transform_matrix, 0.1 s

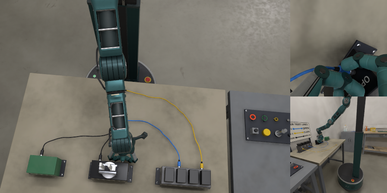R 569 93 849, 35 -2 -94, 94 -4 35, 21, tips 0 29 105, 12 7 132, -11 7 132. Base. Camera 731 146 2020, -36 2 -93, -6 100 4
matrix: 0.038 0.937 0.347 0.569 0.999 -0.035 -0.015 0.093 -0.002 0.348 -0.938 0.849; gripper: 0.021; thumb: 0.000 0.029 0.105; index: 0.012 0.007 0.132; middle: -0.011 0.007 0.132
base: 0.000 0.000 0.000

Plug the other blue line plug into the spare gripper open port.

matrix: 0.037 0.934 0.354 0.575 0.999 -0.034 -0.014 0.094 -0.001 0.354 -0.935 0.852; gripper: 0.006; thumb: 0.000 0.029 0.104; index: -0.001 0.000 0.123; middle: 0.001 -0.001 0.123
